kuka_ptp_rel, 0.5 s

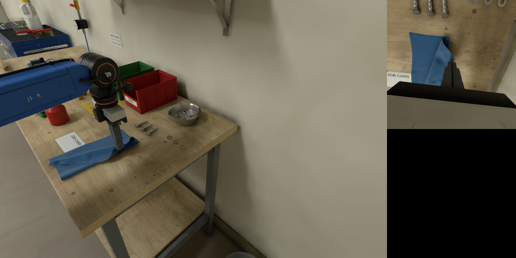R joints 40 -6 95 0 91 7, 632 -376 52, 0 -1 -100, -73 -69 1, 2. Camera 53 -641 544, 81 0 -59, 0 -100 0

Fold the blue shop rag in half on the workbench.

PTP_REL {A1 -0.68, A2 0.44, A3 -1.64, A4 0.42, A5 1.16, A6 3.71}
GRIP(0.0)
